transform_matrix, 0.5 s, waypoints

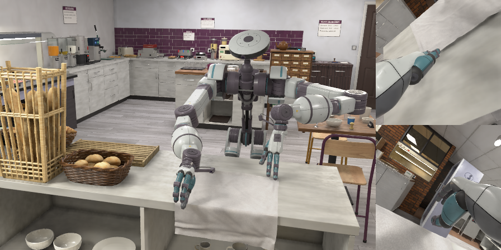R 1185 -125 958, 72 1 -70, 70 1 72, 50, tips 21 22 153, 30 93 155, 6 93 155. L 666 196 948, -33 0 -95, -95 0 33, 35, tips 73 -128 92, 38 -177 120, 6 -190 124. Camera 2397 190 1599, -94 -23 -27, -24 97 1
right matrix: -0.010 0.698 0.716 1.185 1.000 0.006 0.007 -0.125 0.000 0.716 -0.698 0.958; gripper: 0.050; thumb: 0.021 0.022 0.153; index: 0.030 0.093 0.155; middle: 0.006 0.093 0.155
left matrix: 0.000 -0.945 -0.327 0.666 -1.000 0.000 -0.001 0.196 0.000 0.327 -0.945 0.948; gripper: 0.035; thumb: 0.073 -0.128 0.092; index: 0.038 -0.177 0.120; middle: 0.006 -0.190 0.124

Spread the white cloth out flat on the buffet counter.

right matrix: -0.009 0.698 0.716 1.185 1.000 0.006 0.007 -0.125 0.000 0.716 -0.698 0.958; thumb: 0.022 0.023 0.153; index: 0.030 0.093 0.154
left matrix: 0.000 -0.940 -0.341 0.664 -1.000 0.000 -0.002 0.196 0.002 0.341 -0.940 0.946; gripper: 0.034; thumb: 0.073 -0.128 0.091; middle: 0.007 -0.187 0.129
